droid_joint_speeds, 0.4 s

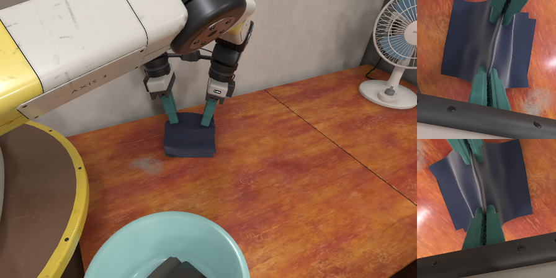R joints -8 73 37 64 -37 65 -103, 631 172 73, -19 12 -97, 52 85 0, 4. L joints 23 39 12 122 -36 11 -12, 552 221 73, 19 -12 -97, -52 -85 1, 4. Camera 311 -428 547, 38 68 -62, 89 -46 3

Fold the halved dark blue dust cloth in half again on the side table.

[0.03, -0.23, 0.07, 0.10, 0.07, 0.14, 0.02, 1.00, 0.20, -0.29, 0.33, 0.05, 0.12, 0.30, -0.06, 0.98]
